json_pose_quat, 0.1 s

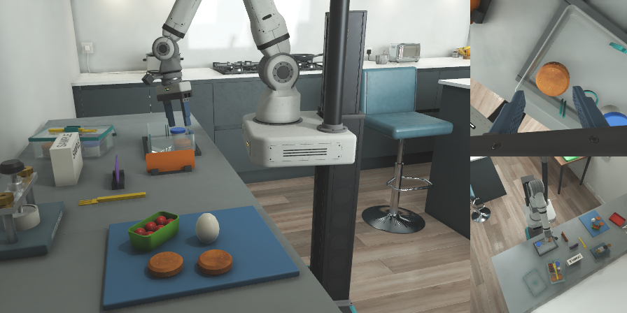R 379 51 96, -13 12 -98, 75 -64 -17, 59. Base. Camera 291 1267 383, -7 -95 -32, -100 7 -2
{"arm": {"position": [0.379, 0.051, 0.096], "rotation": [0.081, -0.906, -0.414, 0.033], "gripper": 0.059}, "base": [0.000, 0.000, 0.000]}

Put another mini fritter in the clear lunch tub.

{"arm": {"position": [0.376, 0.072, 0.126], "rotation": [0.075, -0.906, -0.414, 0.033]}}
